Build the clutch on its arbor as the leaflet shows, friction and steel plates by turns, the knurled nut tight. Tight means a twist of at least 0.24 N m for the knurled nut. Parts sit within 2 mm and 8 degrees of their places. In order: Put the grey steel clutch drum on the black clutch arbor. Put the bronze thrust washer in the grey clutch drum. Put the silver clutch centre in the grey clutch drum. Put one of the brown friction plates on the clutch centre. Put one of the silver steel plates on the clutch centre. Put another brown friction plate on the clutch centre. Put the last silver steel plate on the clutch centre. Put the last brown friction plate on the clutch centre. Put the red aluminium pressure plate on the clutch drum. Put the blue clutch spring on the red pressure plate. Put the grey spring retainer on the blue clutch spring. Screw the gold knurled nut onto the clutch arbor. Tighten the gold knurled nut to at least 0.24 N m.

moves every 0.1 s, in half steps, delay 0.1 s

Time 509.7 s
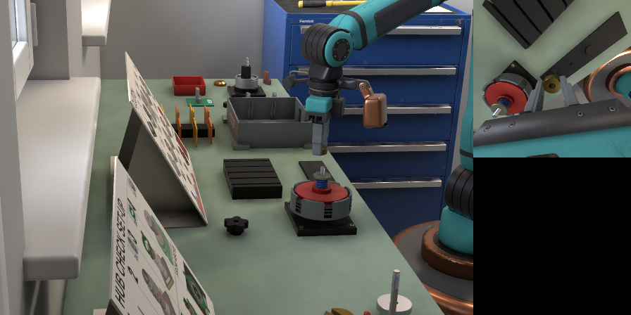C520 R547641652500600500525500597030

R497464403500428500500
R497466403498428501500
R497470403498428501500
R497480406498432501500
R496490411500436500500
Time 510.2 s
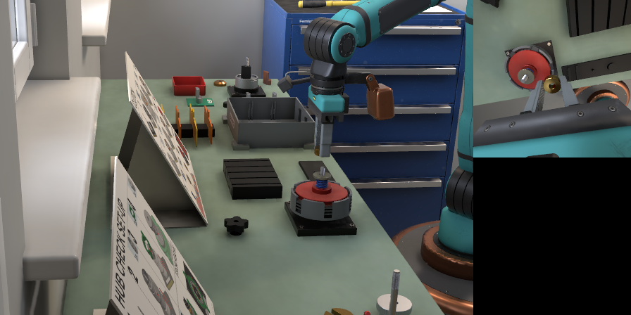C520 R547635632500600500474500597030

R498498429500448500500
R500502450500462500500
R501502473
hold
hold
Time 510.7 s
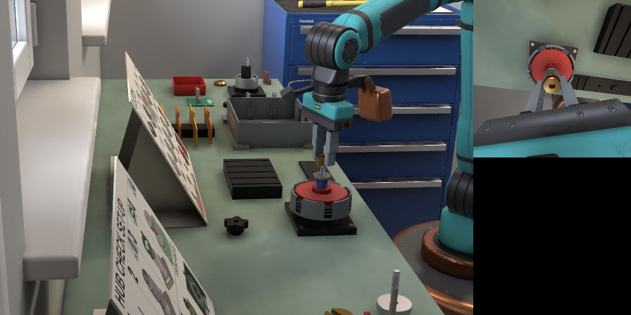C520 R546635622500600500450500587030

hold
hold
hold
hold
R502494503
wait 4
R501502502
R501508502498500501500
